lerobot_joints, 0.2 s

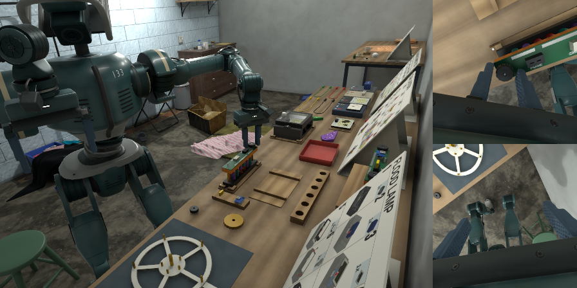R joints -36 142 57 112 -50 81 -122, 379 -161 1082, 0 0 -100, 0 -100 0, 110. L joints 73 96 -78 125 -92 85 -168, 308 411 893, 0 0 -100, -29 -96 0, 34. Torso joints 347. Base. Camera 969 -195 1328, -74 51 -44, 59 80 -6
{"right_j1.pos": -35.8, "right_j2.pos": 142.1, "right_j3.pos": 56.6, "right_j4.pos": 111.6, "right_j5.pos": -50.4, "right_j6.pos": 81.5, "right_j7.pos": -122.0, "right_grip.pos": 100, "left_j1.pos": 72.5, "left_j2.pos": 96.3, "left_j3.pos": -78.0, "left_j4.pos": 125.3, "left_j5.pos": -91.6, "left_j6.pos": 84.5, "left_j7.pos": -167.8, "left_grip.pos": 31, "t1.pos": 347.0, "forward.pos": 0.0, "left.pos": 0.0, "turn_left.pos": 0.0}

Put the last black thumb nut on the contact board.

{"right_j1.pos": -35.8, "right_j2.pos": 142.1, "right_j3.pos": 56.6, "right_j4.pos": 111.6, "right_j5.pos": -50.4, "right_j6.pos": 81.5, "right_j7.pos": -122.1, "right_grip.pos": 100, "left_j1.pos": 72.5, "left_j2.pos": 96.3, "left_j3.pos": -78.0, "left_j4.pos": 125.3, "left_j5.pos": -91.7, "left_j6.pos": 84.6, "left_j7.pos": -167.8, "left_grip.pos": 36, "t1.pos": 347.0, "forward.pos": -0.1, "left.pos": 0.1, "turn_left.pos": 0.0}
